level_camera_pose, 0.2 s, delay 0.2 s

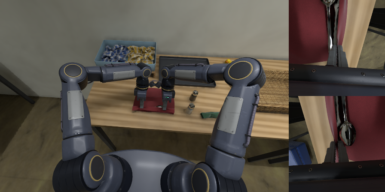R 119 666 382, -4 92 -39, 8 40 91, 6. L -15 667 393, -4 92 -39, -8 -39 -92, 2. Base. Head 5 55. Camera 712, 0 82 57, 100 0 0
R530667346496592461508540591006 L496667348496592461492461408002 B500500500 E500500

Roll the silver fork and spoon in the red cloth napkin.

R530668351494586449507551586006 L497668354494586449493449414000
